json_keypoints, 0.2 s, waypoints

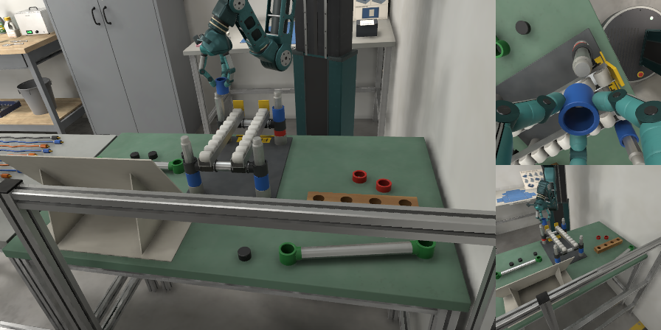R 378 -42 243, 2 0 -100, -87 49 -2, 33, tips 0 -24 152, 22 13 152, -22 13 152. Base. Camera 1109 865 664, -55 -63 -54, -70 71 -11
{"arm": {"points": [375.6, -42.0, 363.2, 401.2, -55.1, 243.7, 355.0, -28.9, 242.8], "thumb": [0.0, -23.9, 152.3], "index": [21.7, 12.5, 152.2], "middle": [-22.2, 12.8, 152.1]}, "base": [0.0, 0.0, 0.000]}

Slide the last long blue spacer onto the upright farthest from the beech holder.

{"arm": {"points": [374.8, -75.2, 361.2, 390.5, -87.3, 241.3, 359.4, -64.6, 241.2], "thumb": [0.0, -11.0, 146.9], "index": [4.7, 3.1, 143.9], "middle": [-6.3, 3.4, 144.5]}, "base": [0.3, 0.0, 0.000]}
